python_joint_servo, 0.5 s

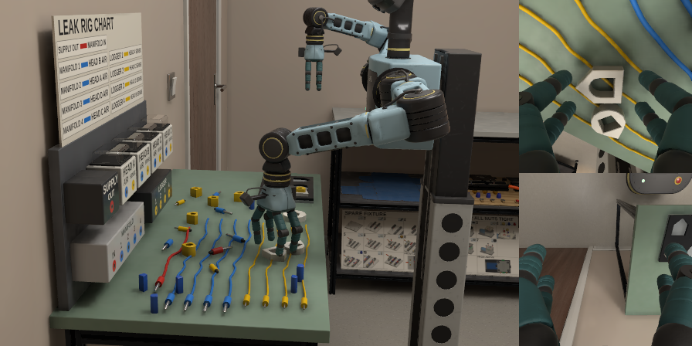R joints 53 117 -25 128 -58 103 114, 273 -387 287, 0 0 -100, 0 100 0, 112, tips 19 -66 131, 19 66 131, -19 66 131, -19 -66 131. L joints 79 97 -95 112 -95 75 -35, 357 456 35, 0 0 -100, 62 -78 0, 64, tips 19 40 132, 19 -40 131, -19 -40 131, -19 41 132. Torso joints 709. Base. Camera 307 1785 542, 6 -97 -25, -100 -7 2
right.servo_j([0.931, 2.035, -0.445, 2.239, -1.011, 1.796, 1.996])
right.gripper.move(0.112)
right.move_thumb(0.019, -0.066, 0.131)
right.move_index(0.019, 0.066, 0.131)
right.move_middle(-0.019, 0.066, 0.131)
right.move_ring(-0.019, -0.066, 0.131)
left.servo_j([1.380, 1.688, -1.653, 1.962, -1.655, 1.308, -0.618])
left.gripper.move(0.064)
left.move_thumb(0.019, 0.040, 0.132)
left.move_index(0.019, -0.040, 0.131)
left.move_middle(-0.019, -0.040, 0.131)
left.move_ring(-0.019, 0.041, 0.132)
torso.move(0.709)
base.move(0.000, 0.000, 0.000)

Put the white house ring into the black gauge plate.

right.servo_j([0.931, 2.034, -0.444, 2.239, -1.011, 1.796, 1.997])
left.servo_j([1.352, 1.671, -1.674, 1.947, -1.670, 1.262, -0.613])
left.gripper.move(0.020)
left.move_thumb(0.019, 0.022, 0.130)
left.move_index(0.019, -0.020, 0.130)
left.move_middle(-0.019, -0.020, 0.129)
left.move_ring(-0.019, 0.021, 0.130)
